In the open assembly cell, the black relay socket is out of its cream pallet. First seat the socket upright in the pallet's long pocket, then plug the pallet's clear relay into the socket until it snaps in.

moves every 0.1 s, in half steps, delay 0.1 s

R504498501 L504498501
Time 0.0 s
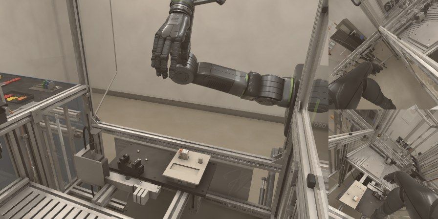C525 R509546413500600500461500408096t515488623i521606624m504606625r487607622l472604602e518563475 L604565344500600500539500592096t515512623i521394624m504394625r487393622l472396602e678560350

hold
Ri501500500r500489501l500498501
Ri502500500m501500500r500458494l502476507
Ri502500500m502500500r502437467l506446496
Rr503449447l507439468
Rr502477457l505461455
Rl501489465
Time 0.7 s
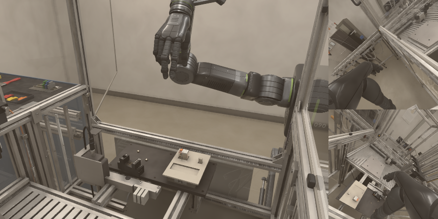C525 R509546413500600500461500408096t515488623i523606624m506606625r490540580l478541586e518563475 L604565344500600500539500592096t515512623i521394624m504394625r487393622l472396602e678560350

Rr500500496l500500486
Ri501498501r500501495l500501493
R496506499500510500500t500505501i500494501m500495500
R483522494500524500500
R473536492500536500500t500505501i500497500m500495500
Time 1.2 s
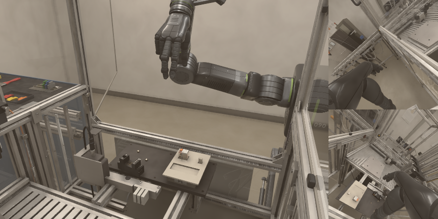C525 R508547412500600500458500409096t515490624i524601626m506603625r490540567l478539560e518564476 L604565344500600500539500592096t515512623i521394624m504394625r487393622l472396602e678560350

R470542489500542502500t500506501i500499500m500499500
R470542489500542502500t500501500i501500500m500499500
R470542489500542502500
R472542490500542500500
R472542490500542500500
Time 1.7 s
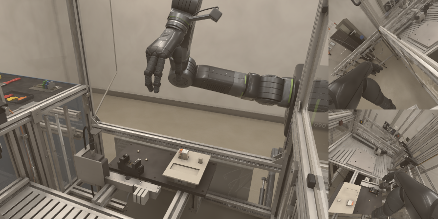C525 R500557410500600500431500428091t515494624i524599625m506601625r490540566l478539559e517568478 L604565344500600500539500592096t515512623i521394624m504394625r487393622l472396602e678560350

R470542489500542500500i499500500
R470542489500542500500
R472540490500542502500
R472542490500542502500
R470540489500542502500
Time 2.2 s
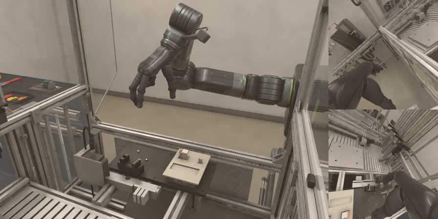C525 R493568407500600500410500456091t515494624i523599625m506600625r490540566l478539559e516571477 L604565344500600500539500592096t515512623i521394624m504394625r487393622l472396602e678560350

R470542489500542500500
R470542487500542500500e499502485
R470542487500542500500e499498484
R472540490500542502500
R473542492500542502500
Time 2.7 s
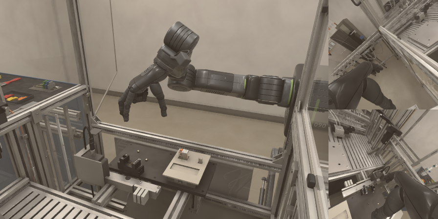C525 R485579404500600500401500489091t515494624i523599625m506600625r490540566l478539559e516571473 L604565344500600500539500592096t515512623i521394624m504394625r487393622l472396602e678560349

R473544490500542500500
R473544490500542500500
R475544491500542500500
R477546491502542502500
R481548492500542500500e500498471
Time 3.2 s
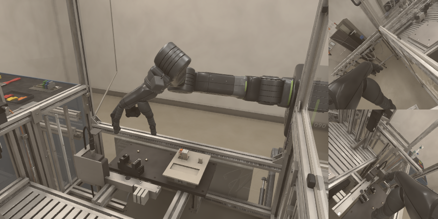C525 R478590402500600500403500524091t515494624i523599625m506600625r490540566l478539559e516573466 L604565344500600500539500592096t515512623i521394624m504394625r487393622l472396602e678560350

R485550493500540500500e502492474
R488546497500536500500
R492546498500528502500
R496534501500518502500
hold
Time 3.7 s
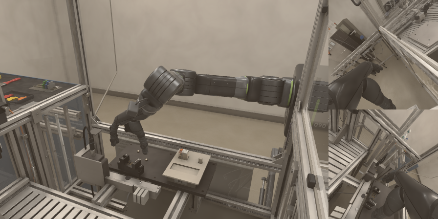C525 R474602400500600500414500550091t515494624i523599625m506600625r490540566l478539559e516573461 L604565344500600500539500592096t515512623i521394624m504394625r487393622l472396602e678560350

R504502501500502500500
hold
hold
R502496500
hold
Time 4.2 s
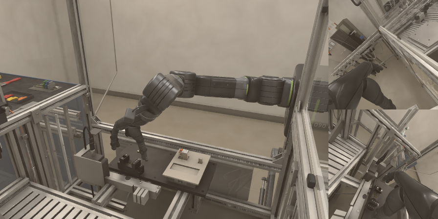C525 R474603400500600500415500552091t515494624i523599625m506600625r490540566l478539559e516574461 L604565344500600500539500592096t515512623i521394624m504394625r487393622l472396602e678560350

R502508502
R503528503
R503544505
R501550504
R502544502500502500500
R504534501
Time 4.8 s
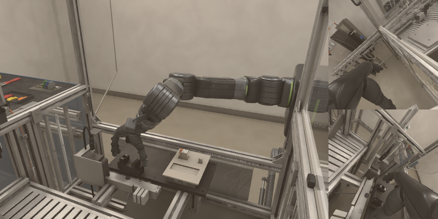C525 R474612401500600500415500552091t515494624i523599625m506600625r490540566l478539559e515577463 L604565344500600500539500592096t515512623i521394624m504394625r487393622l472396602e678560350

R504520501
R504508501
hold
Rt500501500
Rt500507500i500494500m500494500
Rt500513500i500488500m500488500
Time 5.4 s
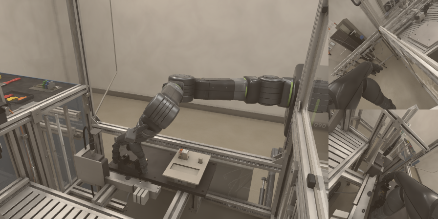C525 R474616401500600500415500553090t515495624i523599625m506600625r490540566l478539559e515578463 L604565344500600500539500592096t515512623i521394624m504394625r487393622l472396602e678560350

Rt500513500i500489500m501488500
Rt500502500i501496500m501489500
Rt500507501i500499501m500499500r500500499
Rt500515501i500496501m500498500r500500497l501501498
Rt501521500i499495500m499497499l501501497
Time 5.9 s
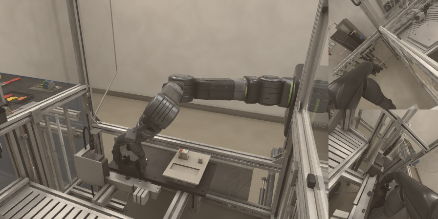C525 R474616400500600500415500553076t515501624i524591626m506591625r490540566l478539559e515578463 L604565344500600500539500592096t515512623i521394624m504394625r487393622l472396602e678560350

Rt501518500i499492500m500493499r500500497
Ri499491500r500500497l501500498
Rt501515500m500491500r500500497l501500498
Rr500500497l500500498
hold
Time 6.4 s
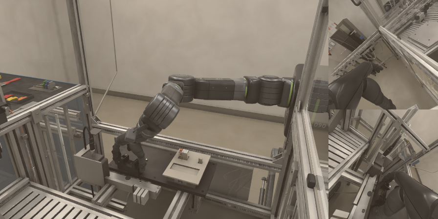C525 R474616400500600500415500553074t515503625i523592625m506593625r490540561l479540555e515578463 L604565344500600500539500592096t515512623i521394624m504394625r487393622l472396602e678560350

Rt501516500m500492500r500501497l500500498
hold
Rr500501497l500501498
hold
R503494503
Rr500501499l500501499
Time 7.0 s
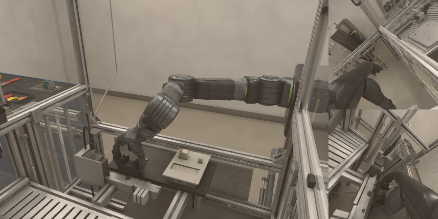C525 R474616400500600500415500553074t516503625i523592625m506593625r490541557l478541552e515578463 L604565344500600500539500592096t515512623i521394624m504394625r487393622l472396602e678560350

hold
hold
R504474501500498500500
R508450500
R528432496500494500500e502470492
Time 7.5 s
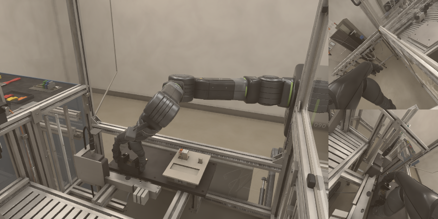C525 R475612401500600500415500552074t516503625i523592625m506593625r490542556l478542551e515577463 L604565344500600500539500592096t515512623i521394624m504394625r487393622l472396602e678560350

R551432491500492500500e504452499
R579444486502490500500e509434504 Le500496500
R599460485502490500500e512430501
R610480485502490498500e514436501
R610486485500490498500e514446493
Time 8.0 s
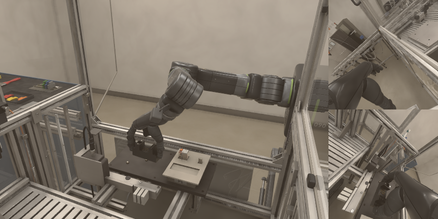C525 R492601397500600501411499546074t516503625i523592625m506593625r490542556l478542551e518564463 L604565344500600500539500592096t515512623i521394624m504394625r487393622l472396602e678559350

R601496487500492498500e513458488
R591500487500492498500e512466484
R576512488502494498500e510474482
R561522491502494498500e510476484
R540530494e504490489
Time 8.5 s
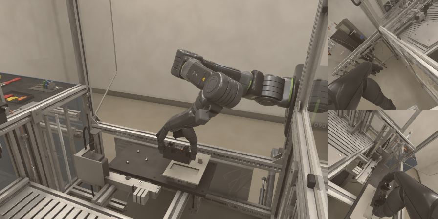C525 R512603395500600502408499540074t516503625i523592625m506593625r490542556l478542551e520556460 L604565344500600500539500592096t515512623i521394624m504394625r487393622l472396602e678559350

R523530497e499502494
R510520500e498504498
Re500500500
hold
hold
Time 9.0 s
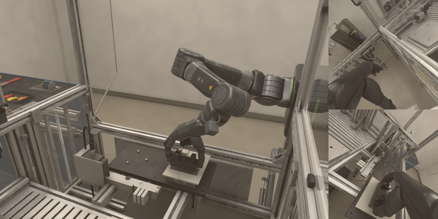C525 R515607394501600502408500540074t516503625i523592625m506593625r490542556l478542551e520555459 L604565344500600500539500592096t515512623i521394624m504394625r487393622l472396602e678559350

hold
R502504500498500500500
R502510500
R502512500
R502508500
R504506501
